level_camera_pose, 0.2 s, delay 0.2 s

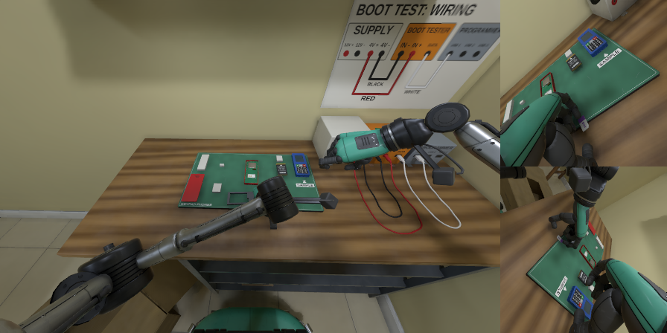R 238 339 322, -2 94 34, -100 -3 2, 26, tips 17 18 107, 16 75 108, 6 43 74, -9 40 66, -21 39 60. L 64 447 242, 0 99 -10, -2 -10 -99, 28, tips 16 -17 106, 16 -77 107, 7 -44 74, -10 -40 66, -21 -39 59. Base. Head 0 36. Camera 454, 0 72 70, 100 0 0
R559585330498594534400497502026t500500500i500500500m500500500r500500500l500500500 L516612310500599490498490401028t500500500i500500500m500500500r500500500l500500500 B500500500 E500500

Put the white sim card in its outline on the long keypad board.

Rt499500500l500501499 L516611311500599490498490401027i500501500m500500499
